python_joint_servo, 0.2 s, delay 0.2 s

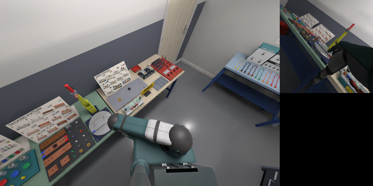R joints -70 101 128 -114 3, 139 273 108, 14 46 -88, 33 82 48, 72, tips 15 -12 123, 16 105 124, 6 44 78. Torso joints 965. Base. Head -2 57. Camera 10 171 1053, 54 -1 -84, -3 -100 0
arm.servo_j([-1.229, 1.760, 2.232, -1.995, 0.044])
arm.gripper.move(0.072)
arm.move_thumb(0.015, -0.012, 0.123)
arm.move_index(0.016, 0.105, 0.124)
arm.move_middle(0.006, 0.044, 0.078)
torso.move(0.965)
base.move(0.000, 0.000, 0.000)
head.move(-0.027, 1.000)

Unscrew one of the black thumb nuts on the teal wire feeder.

arm.servo_j([-1.210, 1.743, 2.243, -1.985, 0.059])
arm.move_index(0.015, 0.106, 0.124)
arm.move_middle(0.006, 0.043, 0.075)
